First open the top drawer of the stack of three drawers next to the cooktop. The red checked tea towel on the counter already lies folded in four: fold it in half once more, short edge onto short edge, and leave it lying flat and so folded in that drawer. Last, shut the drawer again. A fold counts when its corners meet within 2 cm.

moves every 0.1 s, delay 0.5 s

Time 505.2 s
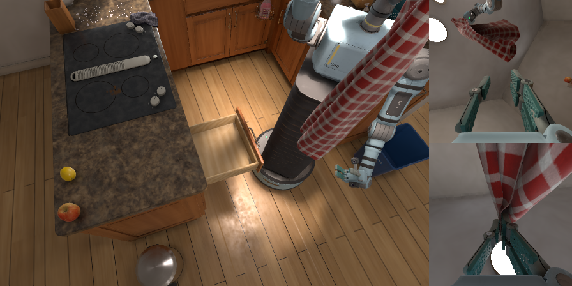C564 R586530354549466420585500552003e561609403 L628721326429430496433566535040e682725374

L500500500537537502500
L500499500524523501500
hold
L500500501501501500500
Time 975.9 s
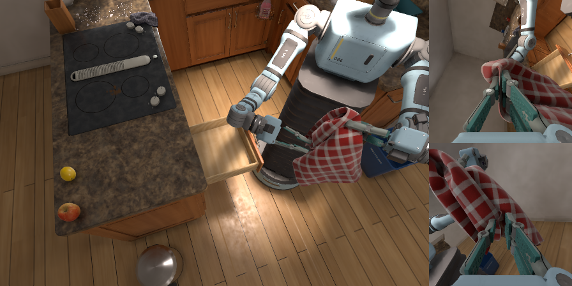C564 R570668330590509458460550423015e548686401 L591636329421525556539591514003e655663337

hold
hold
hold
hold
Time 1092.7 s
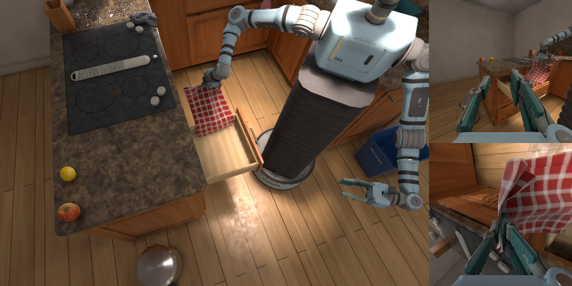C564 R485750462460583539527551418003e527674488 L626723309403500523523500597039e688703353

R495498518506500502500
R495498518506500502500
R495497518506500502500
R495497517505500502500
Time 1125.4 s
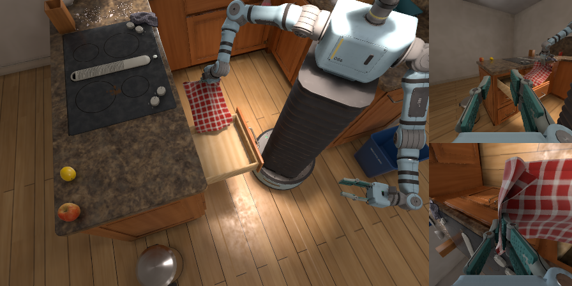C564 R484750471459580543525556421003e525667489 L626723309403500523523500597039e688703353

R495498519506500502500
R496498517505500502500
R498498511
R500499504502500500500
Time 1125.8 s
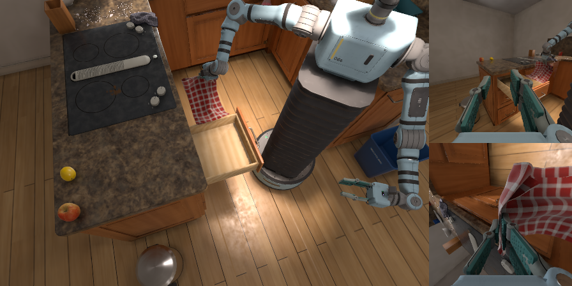C564 R481750479457575549524562426003e525666489 L626723309403500523523500597039e688703353

hold
hold
hold
hold
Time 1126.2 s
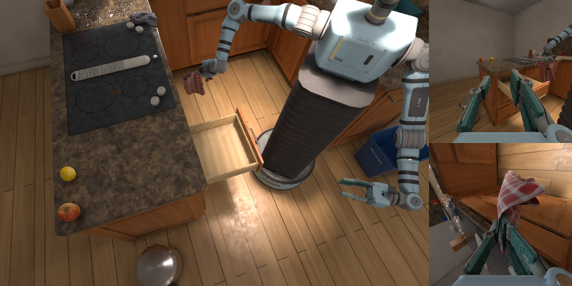C564 R479750486455571555522568430003e526666490 L626723309403500523523500597039e688703353

R500499500
hold
hold
hold
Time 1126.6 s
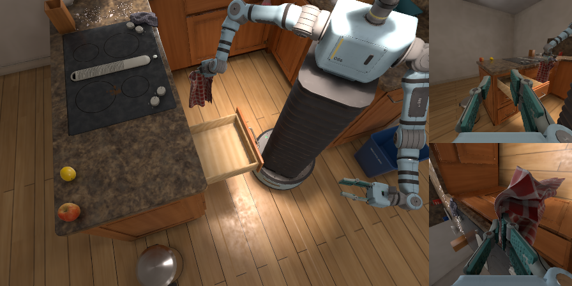C564 R479750486455570555523569431003e526667490 L626723309403500523523500597039e688703353

hold
hold
hold
hold
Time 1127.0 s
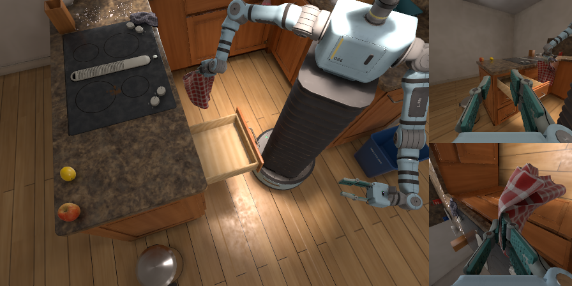C564 R479750486455570555523569431003e526667490 L626723309403500523523500597039e688703353

hold
hold
hold
hold
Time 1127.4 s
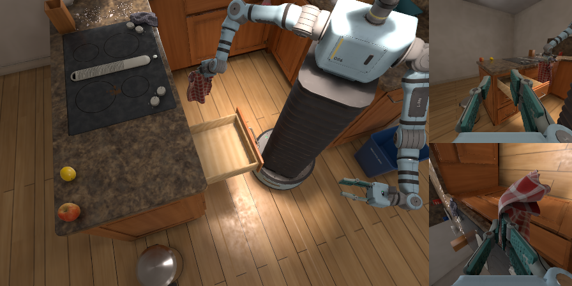C564 R479750486455570555523569431003e526667490 L626723309403500523523500597039e688703353

hold
hold
hold
hold
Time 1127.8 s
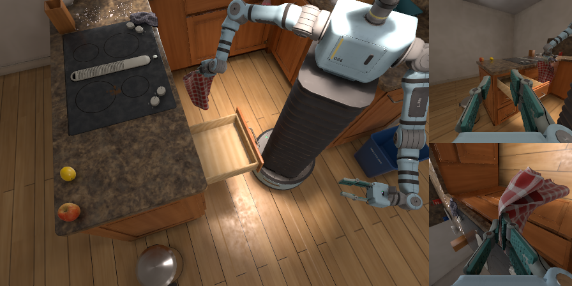C564 R479750486455570555523569431003e526667490 L626723309403500523523500597039e688703353

hold
hold
hold
hold
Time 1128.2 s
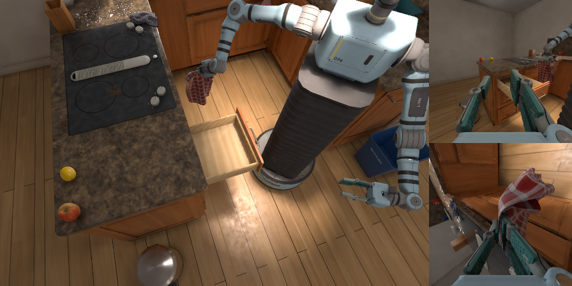C564 R479750486455570555523569431003e526667490 L626723309403500523523500597039e688703353

hold
hold
hold
hold
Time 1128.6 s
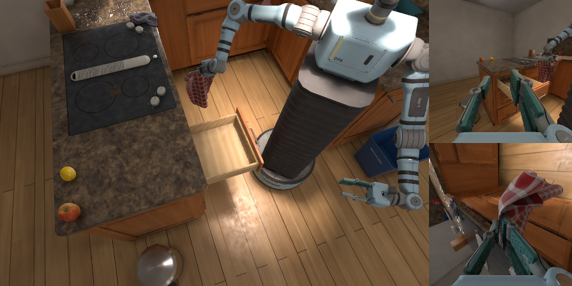C564 R479750486455570555523569431003e526667490 L626723309403500523523500597039e688703353

hold
hold
hold
hold
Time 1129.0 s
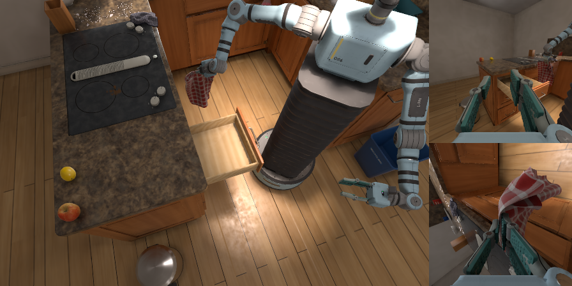C564 R479750486455570555523569431003e526667490 L626723309403500523523500597039e688703353

hold
hold
hold
hold
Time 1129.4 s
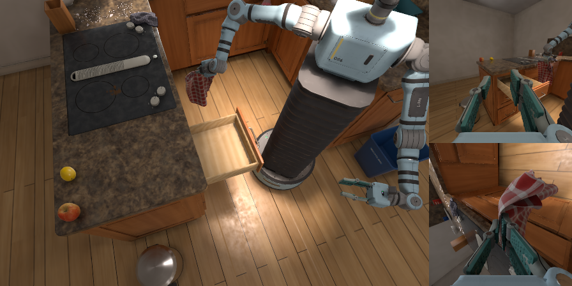C564 R479750486455570555523569431003e526667490 L626723309403500523523500597039e688703353

hold
hold
hold
hold
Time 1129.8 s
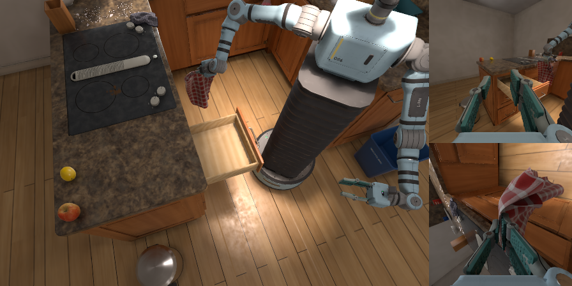C564 R479750486455570555523569431003e526667490 L626723309403500523523500597039e688703353

R503504492496500499500
R505509485492500498500
R506511481491500497500
R505511480491500497500
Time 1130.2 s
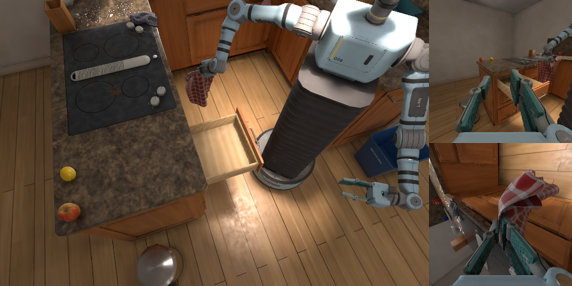C564 R479750486455570555523569431003e526667490 L626723309403500523523500597039e688703353

R506512480490500497500
R506512480490500497500
R507511480490500497500
R507510480489500497500
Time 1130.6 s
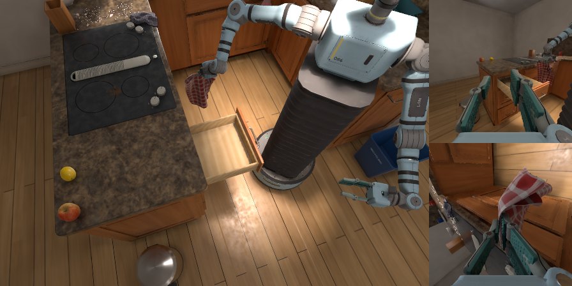C564 R480752482457575551524564427003e526667490 L626723309403500523523500597039e688703353

R507509481489499497500
R506508482489499496500
R506508481488500496500
R506508481488500496500
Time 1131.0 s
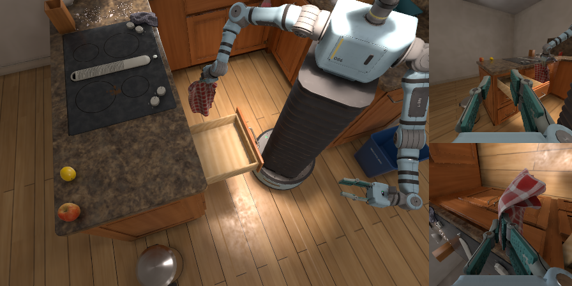C564 R483757474461583540526552419003e528671491 L626723309403500523523500597039e688703353

R506508482488500496500
R506507483488500496500
R505505485489500496500
R504504487491500497500
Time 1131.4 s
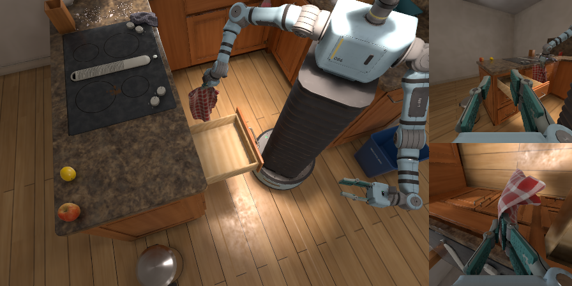C564 R485761466464590527529538412003e528672491 L626723309403500523523500597039e688703353

R504504488492500498500
R504504488492500498500
R504503488492499497500
R503502489492499497500
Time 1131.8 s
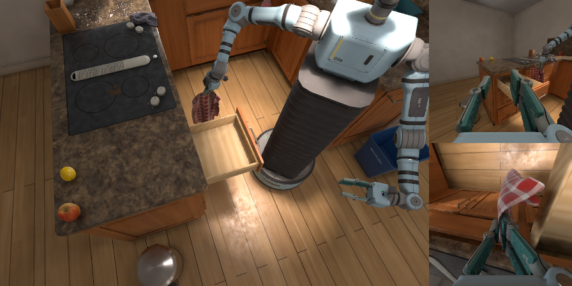C564 R488764459469594512530521407003e528671491 L626723309403500523523500597039e688703353

R502501493
hold
hold
hold
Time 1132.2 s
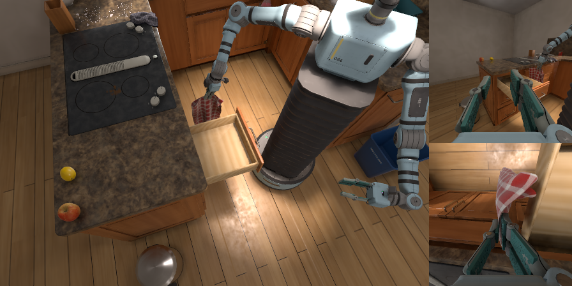C564 R490766453473596500530509405003e528671491 L626723309403500523523500597039e688703353

hold
hold
hold
hold
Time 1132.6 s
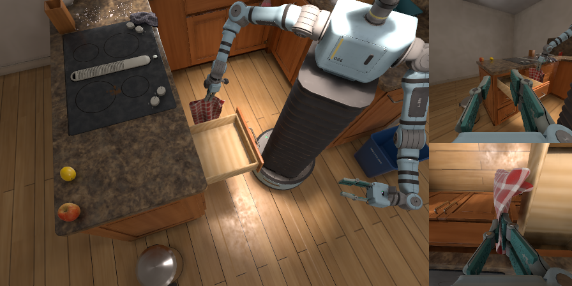C564 R490767451475597495531503405003e528671491 L626723309403500523523500597039e688703353

hold
hold
hold
hold
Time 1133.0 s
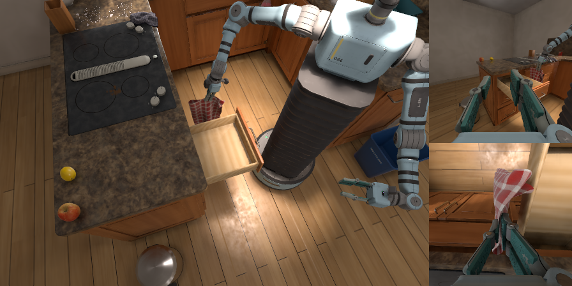C564 R490766451475597495531503405003e528671491 L626723309403500523523500597039e688703353

hold
hold
hold
hold
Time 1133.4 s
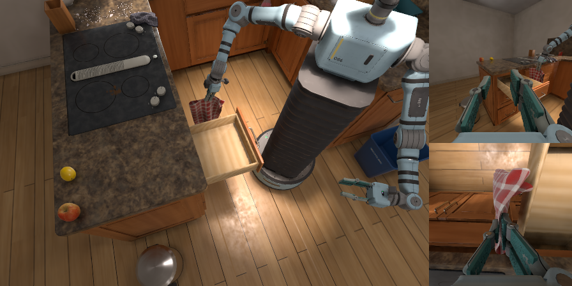C564 R490766451475597495531503405003e528671491 L626723309403500523523500597039e688703353

hold
hold
hold
hold
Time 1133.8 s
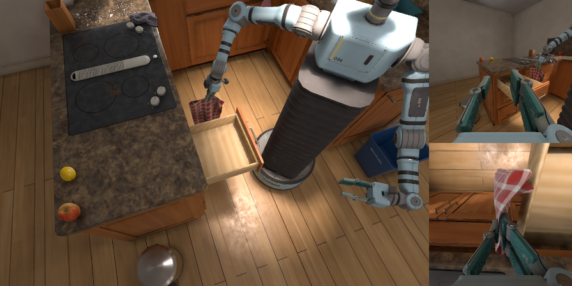C564 R490766451475597495531503405003e528671491 L626723309403500523523500597039e688703353

hold
hold
hold
hold
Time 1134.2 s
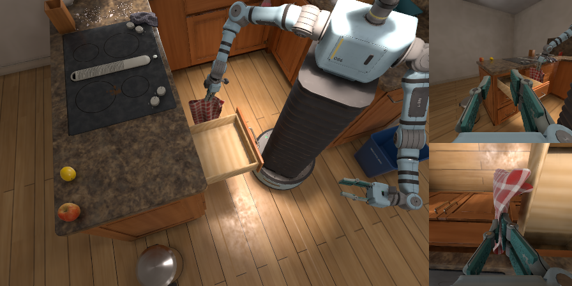C564 R490766451475597495531503405003e528671491 L626723309403500523523500597039e688703353

hold
R502500493498500498500
R504499487497500497500
R505499484496500496500
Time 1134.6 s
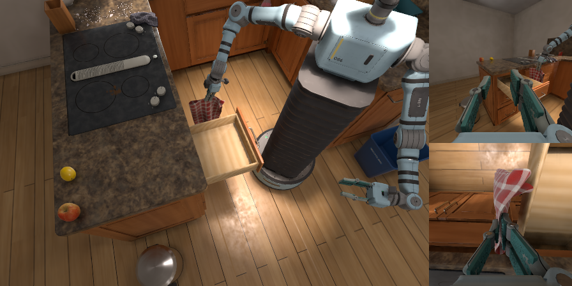C564 R490766451475597495531503405003e528671491 L626723309403500523523500597039e688703353

R505500485496500496500
R505500484497500496500
R505500484497500497500
R505500484497500498500
R505501484498500498500
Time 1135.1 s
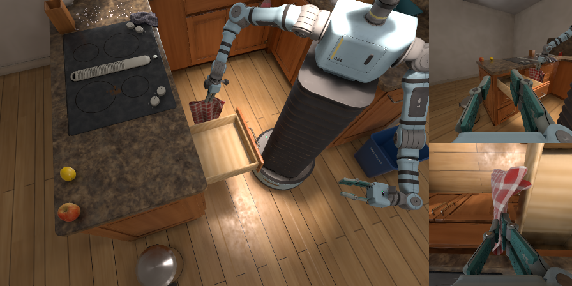C564 R491766448477597493531501405003e529672491 L626723309403500523523500597039e688703353

R505501484
R505501485500500501500
R505502485
R505502484501500501500
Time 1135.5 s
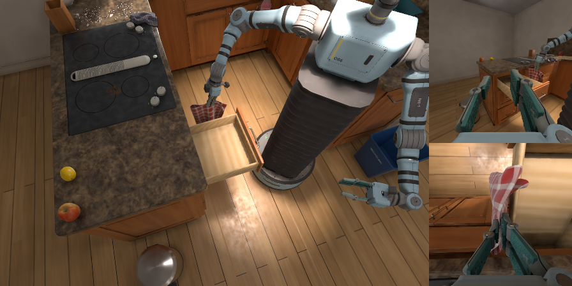C564 R493766442482598489531495405003e530678490 L626723309403500523523500597039e688703353

R505502484501500501500
R505502485
R505502485501500502500
R504501486502500503500
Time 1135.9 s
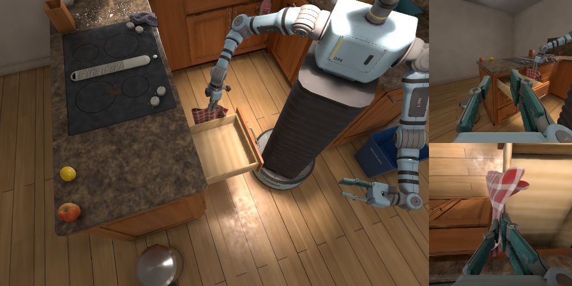C564 R495767435484598488531494405003e533685488 L626723309403500523523500597039e688703353

R504501486503500503500
R505501485504500503500
R506501485505500503500
R506501485504500504500
